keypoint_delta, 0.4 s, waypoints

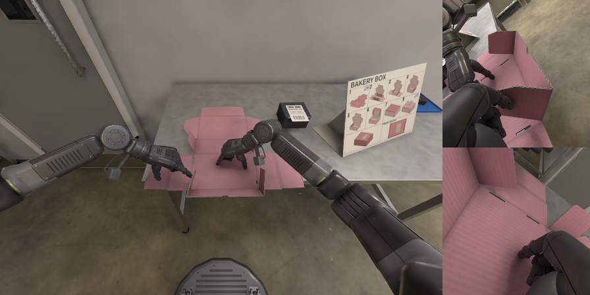R 37 583 404, -1 100 1, -99 -1 17, 68, tips 15 -11 123, 15 100 126, 6 44 74, -10 41 66, -22 39 60. L -159 524 316, 9 100 0, -99 9 -5, 65, tips 15 7 124, 15 -102 125, 6 -44 74, -10 -40 66, -22 -39 59. Base. Head 0 48. Camera 1397, 0 76 65, 100 0 0

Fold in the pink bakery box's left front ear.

R500513498489499502520502497t500507501i500488502m500500500r500500500l500500500 L467520436501498521490499535t500500500i500501501m500500500r500500500l500500500 B500500500 E499499
